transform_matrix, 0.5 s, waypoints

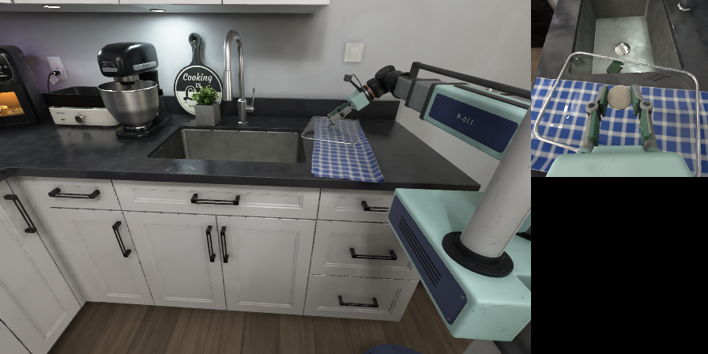R 635 280 1035, 0 77 -64, 100 0 0, 36. Base. Camera -346 486 1314, 87 5 -50, 7 -100 1
matrix: 0.001 1.000 -0.001 0.635 0.639 0.001 0.769 0.280 0.769 -0.001 -0.639 1.035; gripper: 0.036
base: 0.000 0.000 0.000

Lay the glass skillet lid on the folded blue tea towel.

matrix: -0.089 0.990 -0.113 0.651 0.640 0.144 0.755 0.228 0.763 -0.005 -0.646 0.975; gripper: 0.026
